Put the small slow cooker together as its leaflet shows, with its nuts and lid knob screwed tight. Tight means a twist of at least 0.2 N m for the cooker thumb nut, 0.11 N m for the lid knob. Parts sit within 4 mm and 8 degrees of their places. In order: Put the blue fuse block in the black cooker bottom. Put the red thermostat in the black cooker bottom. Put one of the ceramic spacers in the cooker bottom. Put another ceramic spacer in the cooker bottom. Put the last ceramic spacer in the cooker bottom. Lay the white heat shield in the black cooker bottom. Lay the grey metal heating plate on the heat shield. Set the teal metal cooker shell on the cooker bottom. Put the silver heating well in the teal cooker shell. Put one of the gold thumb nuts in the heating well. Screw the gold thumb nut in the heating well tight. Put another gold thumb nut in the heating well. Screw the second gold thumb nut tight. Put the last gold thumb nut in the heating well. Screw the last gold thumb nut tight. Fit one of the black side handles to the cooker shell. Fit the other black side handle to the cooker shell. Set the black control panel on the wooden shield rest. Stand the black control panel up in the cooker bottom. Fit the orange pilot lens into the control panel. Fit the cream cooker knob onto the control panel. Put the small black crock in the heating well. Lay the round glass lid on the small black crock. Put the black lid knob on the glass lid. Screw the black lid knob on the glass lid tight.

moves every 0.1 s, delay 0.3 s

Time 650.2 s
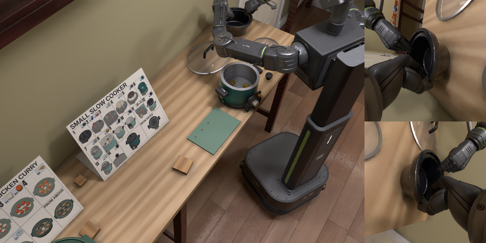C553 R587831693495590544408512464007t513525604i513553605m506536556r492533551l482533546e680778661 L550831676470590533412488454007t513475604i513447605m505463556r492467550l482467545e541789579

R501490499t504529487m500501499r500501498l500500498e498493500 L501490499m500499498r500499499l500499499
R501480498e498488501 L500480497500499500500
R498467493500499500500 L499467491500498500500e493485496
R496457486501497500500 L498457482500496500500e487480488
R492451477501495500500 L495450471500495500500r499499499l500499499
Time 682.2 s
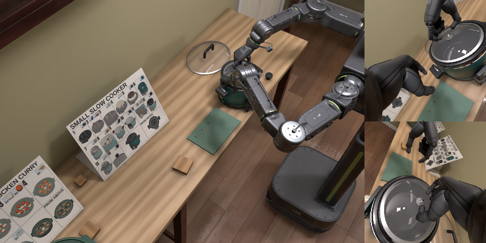C553 R559803556502600499409501458019t514517590i514562591m505536562r492534555l482533550e644761605 L543802522500600500549500413022t513485605i513437605m505464562r492466555l482467550e588772436

hold
hold
Rt500499501i500501502
Rt501496507i499506508
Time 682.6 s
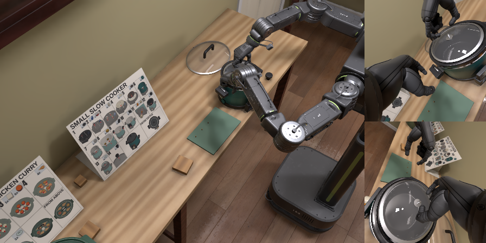C553 R559801556502600499409501458020t514517591i514562592m505536562r492534555l482533550e644760605 L543802522500600500549500413022t513485605i513437605m505464562r492466555l482467550e588772436

R502499501t501486513i498516513
Rt501477512i499521510
Rt499478506i500517505
R502499500t498486500
Ri501505499
hold
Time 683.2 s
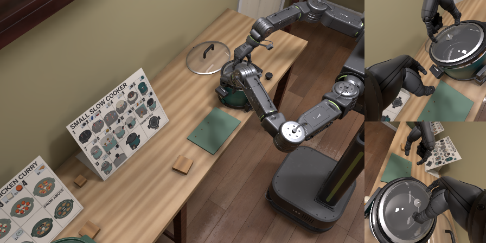C553 R559801556502600499409501458052t514495605i512584605m505536562r492534555l482533550e644760605 L543802522500600500549500413022t513485605i513437605m505464562r492466555l482467550e588772436

hold
Rt500499500
hold
hold
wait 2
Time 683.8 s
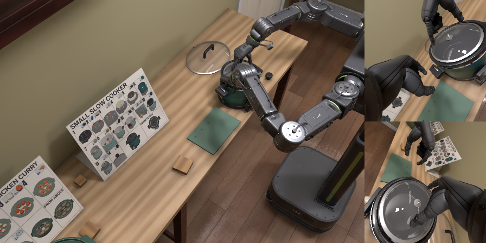C553 R559801556502600499409501458061t513489603i513589604m505536562r492534555l482533550e644760605 L543802522500600500549500413022t513485605i513437605m505464562r492466555l482467550e588772436

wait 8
R508491507500496500500t500503501i500495501
R515483514500493500500t500509502i500487502
R525479523500487501500t500513501i500483501
R533481529500482501500t500512500i500486500
R537489531500478501500t500509499i500495500
R538498530500476500500t499500500i500497500e523511531
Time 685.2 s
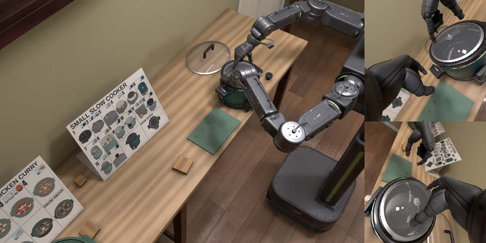C553 R561798558502600499411501454051t513495605i513580605m505536562r492534556l482533550e646759609 L543802522500600500549500413022t513485605i513437605m505464562r492466555l482467550e588772436

R538508528500476500500t500507500i500491500m500500499r500500499
R539518527500476500500t500502500i500499500m500500501r500499500
R540527527500476500500t500509500i500494500m500500499r500500499
R542535527500477500500t500501500i500504500m500500501r500500501
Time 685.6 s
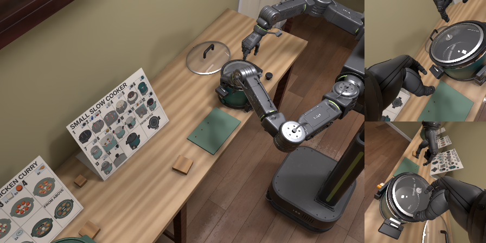C553 R572795568501600499424500435037t512504605i513570605m505536562r492534555l482533550e654762620 L543802522500600500549500413022t513485605i513437605m505464562r492466555l482467550e588772436

R543542527500479500500
R543547527500481500500e530531522
R542550525500483499500e532529520
R541552524500485499500
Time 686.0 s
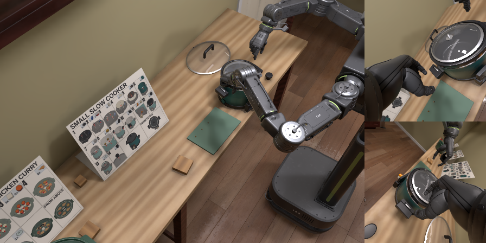C553 R584804576500600500442500418029t513510605i513567605m505536562r492534555l482533550e663771629 L543802522500600500549500413022t513485605i513437605m505464562r492466555l482467550e588772436

R538554522500488499500
R534554520500490500500
R526548514
R517538509501496500500
